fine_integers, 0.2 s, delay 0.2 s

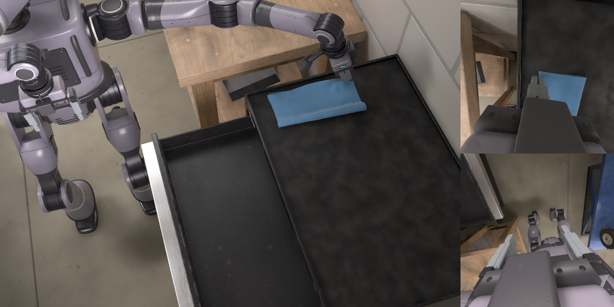R 336 63 1140, 0 0 -100, 0 -100 0, 94. L 323 819 991, 5 32 -95, 99 -12 1, 1. Camera 1153 314 2187, -50 10 -86, 27 96 -5
33551,6328,114045,-31411,14,-1,9400,32278,81899,99067,-21709,-19294,-3744,120

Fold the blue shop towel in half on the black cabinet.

33552,6326,114040,-31404,14,1,9400,33448,82910,100256,-21691,-18512,-4418,0
